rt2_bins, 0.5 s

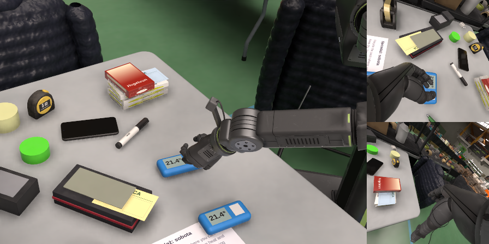R 566 -47 301, 0 0 -100, 100 0 0, 81, tips 13 -10 103, 18 89 104, 3 89 105, -11 90 102, -24 88 86. L 460 423 112, 29 -82 -49, -56 -56 61, 15, tips 12 -26 105, 19 -53 105, 5 -53 105, -8 -34 55, -18 -33 50. Camera 378 1234 817, 10 -78 -62, -98 -17 6

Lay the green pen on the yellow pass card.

0 128 128 128 128 128 128 0 128 128 128 128 128 128 128 128 128 128 128 128 128 128 128 115 92 130 178 115 76 208 128 128 128 128 128 128 128 128 128 128 128 128 128 128 128
